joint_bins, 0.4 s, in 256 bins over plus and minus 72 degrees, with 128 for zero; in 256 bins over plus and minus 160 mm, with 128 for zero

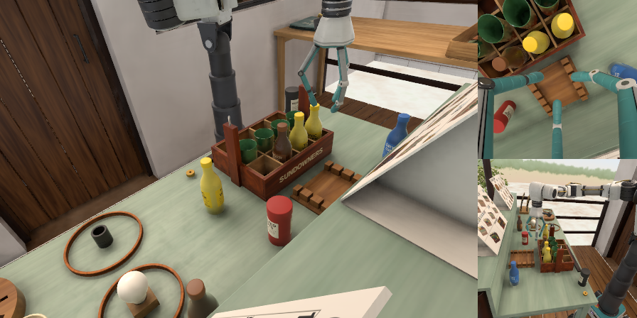R joints 68 60 -66 101 80 -96 26, 571 -387 229, 1 0 -100, 98 20 1, 50, tips 0 -31 199, 27 16 199, -27 16 200. Torso joints 490. Base. Camera 719 -1056 566, -43 67 -60, 87 48 -9

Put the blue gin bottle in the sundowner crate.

133 108 127 104 123 126 151 73 128 128 128 128 128 128 128 128 128 132 128 128 128
